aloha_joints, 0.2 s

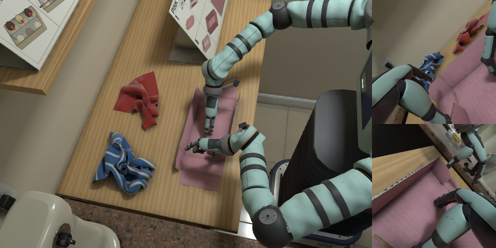R joints 70 31 -73 70 117 -55 -33, 514 0 12, 1 3 -100, 5 100 3, 81, tips 13 -9 102, 18 89 104, 3 90 105. L joints 70 52 -87 114 37 -90 130, 525 151 58, 34 3 -94, -94 -9 -34, 61, tips 12 10 103, 12 -89 103, 6 -37 63. Torso joints 287. Base. Camera 384 588 1038, 19 -47 -86, -97 -22 -9
[1.220, 0.916, -1.523, 1.988, 0.649, -1.569, 2.275, 0.75, 0.012, 0.010, 0.103, 0.012, -0.089, 0.103, 0.006, -0.037, 0.063, 1.223, 0.538, -1.278, 1.222, 2.044, -0.969, -0.579, 1.00, 0.013, -0.009, 0.102, 0.018, 0.089, 0.104, 0.003, 0.090, 0.105, 0.287, 0.000, 0.000, 0.000]

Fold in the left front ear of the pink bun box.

[1.203, 0.832, -1.502, 1.988, 0.679, -1.681, 2.319, 0.75, 0.013, 0.010, 0.103, 0.012, -0.089, 0.103, 0.006, -0.037, 0.062, 1.222, 0.519, -1.290, 1.195, 2.046, -0.986, -0.586, 0.88, 0.010, -0.006, 0.102, 0.018, 0.089, 0.104, 0.006, 0.083, 0.107, 0.286, 0.000, 0.000, 0.000]
